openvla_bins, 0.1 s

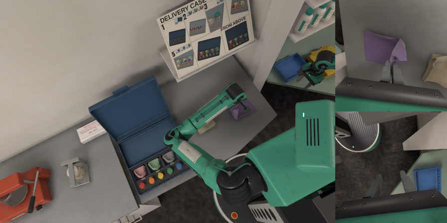R 738 -152 1317, 1 43 90, -43 -81 39, 46. L 373 -35 1337, 25 28 93, -86 49 8, 5. Base. Camera 1365, -14 -37 -92

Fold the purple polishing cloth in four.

128 128 128 128 128 128 108 133 126 129 127 123 130 0 128 128 128
